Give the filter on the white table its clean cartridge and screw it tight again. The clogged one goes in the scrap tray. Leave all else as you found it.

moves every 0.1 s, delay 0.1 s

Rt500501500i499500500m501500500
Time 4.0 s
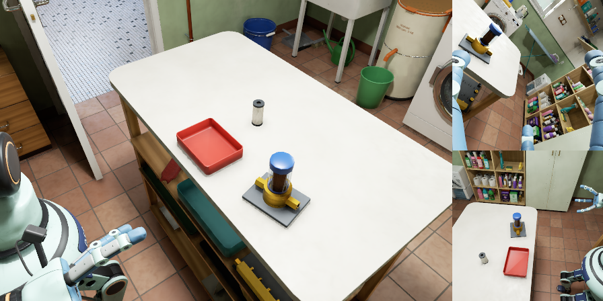C545 R467618309586509551550465421142t500418647i571541647m429541647e412532311

R502499504503498506500t500512500i490494500m510494500
R506498510507494515500
R511497518511490526500t500511499i491495499m509495499
R515497524515487535500t500507499i491495499m509495499
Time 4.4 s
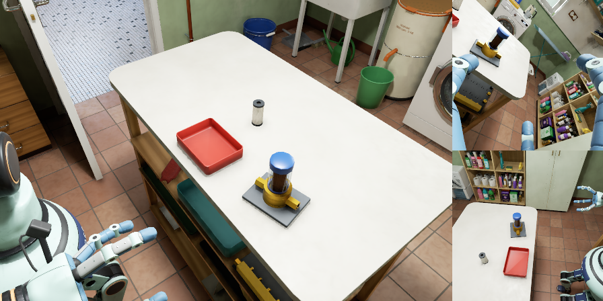C545 R468618312581518557559479422126t500429647i561535647m439535647e412531315

R518496526516487542500t500506500i490495500m510495500
R519496526515489545500t500505500i490494500m510494500
R521497527512491546500t500506500i489494500m511494500
R522497528509494548500t500507500i496497500m504497500
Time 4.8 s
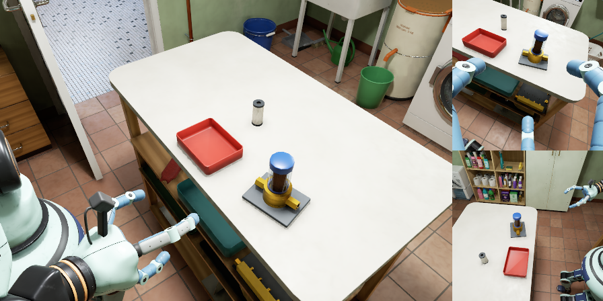C545 R474617323553542574569530434107t500436647i552530647m448530647e416527330

R524497528504498549500t500508500i496497500m504497500
R526498527498501549500t500508500i497498500m503498500
R528499526490505547500t500500501i494497500m506497500
R530499526482509543500t500511500i480489497m520488497
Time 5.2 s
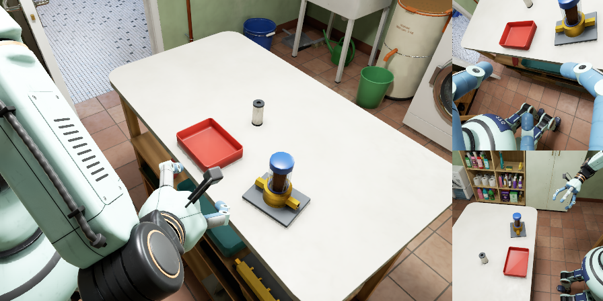C545 R484616336511561578532573439091t500445647i546526647m454526647e425529335

R534498529476514538500t500502500i499500500m501500500
R537498532472519533500t500503499i504502500m496502500
R541500536469523525500m490506501
R544501539467527517500
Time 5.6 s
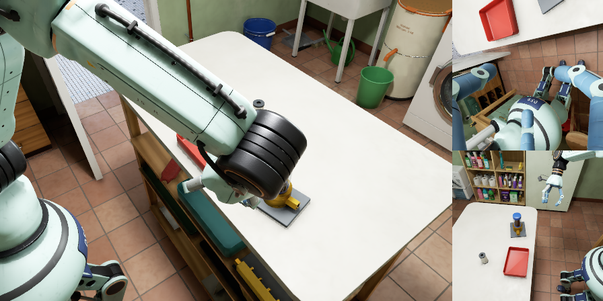C545 R500616349480584551473545415081t500449647i541524646m459524646e435533344

R544505542469529509500
R543512546472531501500
R540518547475530496500
R537522546479529492500
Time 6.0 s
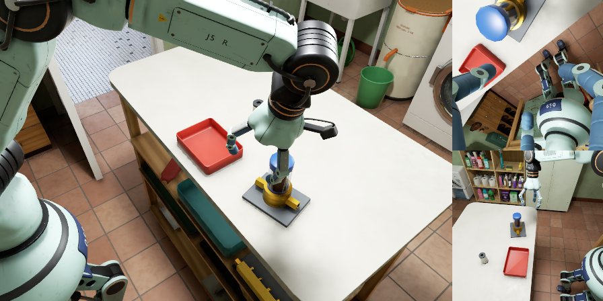C545 R519620368485597518434504425085t500449646i544525646m456525647e443538356

R530522540485525491500
R521518530490519491500
R512512517495511494500
hold
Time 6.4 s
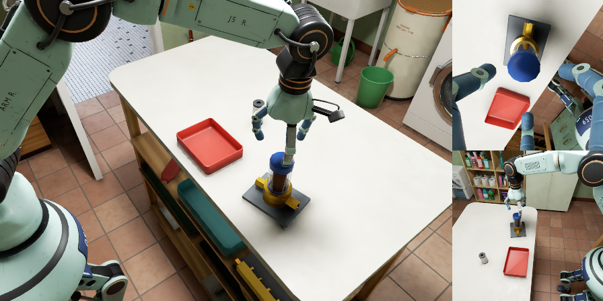C545 R530628383499600500413499450085t500449646i544525646m456525647e448544367

R500501500500501499500
hold
Rt500502500i499499500m501499500
R501505499t500505500i495497500m504497500
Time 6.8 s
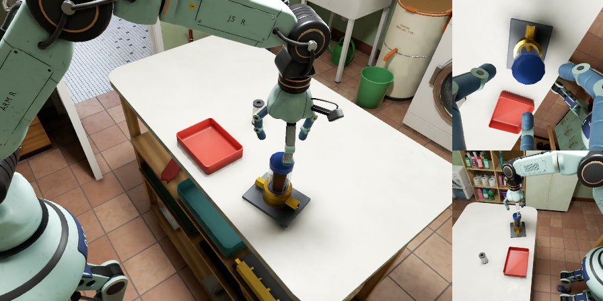C545 R531629384500600500412500452085t500449646i544525646m456525647e448544368

R502511498t500505500
R502518498t500505500m504498500
R502523498t500505500i496498500m505498500
R501524499t500505500i496498500m505498500
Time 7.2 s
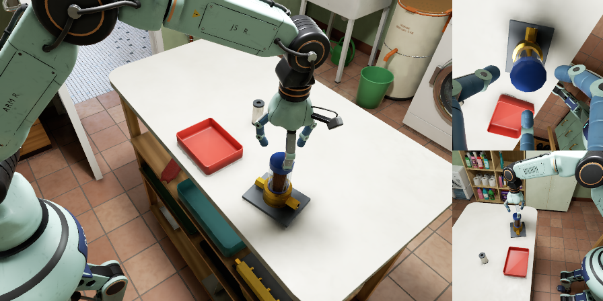C545 R532633383500600500412500452076t500454646i539522646m459523647e450545368

R500520499t500505500i496498500m504498500
R500515500t500504500i496498500m504497500
R500509500t500504500i496498500m504497500
R500504500t500504500i496498500m504497500
